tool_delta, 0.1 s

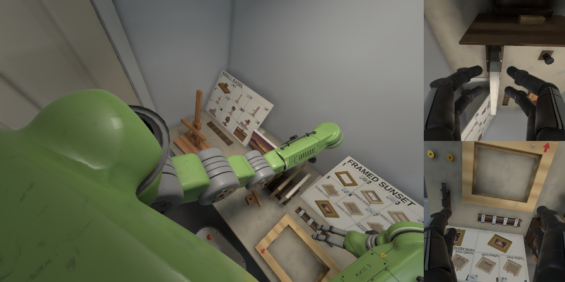R 424 649 9, 0 100 0, -75 0 66, 126, tips 18 -74 147, 18 74 147, -18 74 147, -18 -74 147. L 347 690 412, -23 93 30, -79 0 -61, 36, tips 19 26 147, 18 -26 146, -18 -26 146, -18 26 146. Base. Head 42 55. Camera 858, 0 82 57, 100 0 0

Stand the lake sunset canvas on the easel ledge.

R500500500 L500501513500500500501t500499500i500500500m500500500r500500500 B500500500
